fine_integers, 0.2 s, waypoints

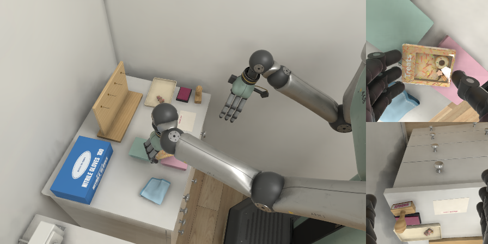R 419 -260 907, 25 0 -97, 0 100 0, 126, tips 0 -75 145, 23 74 147, 0 74 147, -23 74 147. L 613 4 867, 5 -5 -100, -81 -58 -1, 63, tips 0 41 145, 23 -39 147, 0 -40 147, -23 -36 146. Camera 452 456 1714, 12 -57 -81, -97 -26 4
41869,-26037,90678,2,28856,-23,12610,0,-7530,14509,2303,7362,14674,0,7363,14674,-2303,7363,14674,61283,444,86685,27713,-14275,1083,6254,0,4053,14489,2303,-3909,14653,0,-3971,14682,-2303,-3623,14648

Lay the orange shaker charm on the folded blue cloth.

41845,-26040,90685,1,28851,-46,12610,0,-7528,14510,2303,7360,14675,0,7360,14675,-2303,7360,14675,61138,2619,86753,28825,-12134,1087,4757,0,3532,14459,2303,-3600,14621,0,-3535,14661,-2303,-3586,14644
